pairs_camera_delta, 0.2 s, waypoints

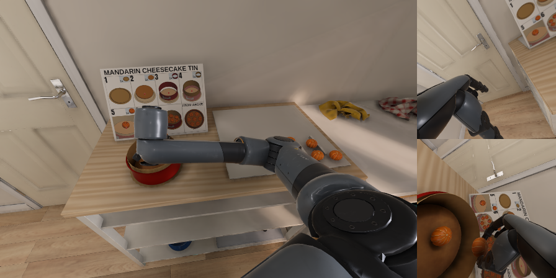R -168 -19 602, 27 31 91, -75 -52 40, 20, tips 16 21 123, 26 70 124, 6 45 64, -14 43 57. L -577 136 387, 0 73 68, 47 60 -64, 66, tips 17 11 123, 28 -100 125, 6 -44 75, -13 -40 67. Base. Head -28 43. Camera 517, 0 -73 -68

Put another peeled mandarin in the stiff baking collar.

R: position x=+0 y=+3 z=+4 rotation rx=+0.0 ry=-0.2 rz=+0.1 grip=-15 thumb thumb_x=+3 thumb_y=+15 thumb_z=-3 index index_x=-1 index_y=-14 index_z=-4 middle middle_x=+0 middle_y=+0 middle_z=+0 ring ring_x=+0 ring_y=+0 ring_z=-1 | L: position x=+1 y=+0 z=+0 grip=+1 thumb thumb_x=+0 thumb_y=+0 thumb_z=+0 index index_x=+1 index_y=-4 index_z=-1 middle middle_x=+0 middle_y=+0 middle_z=+0 ring ring_x=+0 ring_y=+0 ring_z=+0 | base forward=+0 left=+0 turn_left=+0.0 | head pan=+0.1 tilt=+0.0
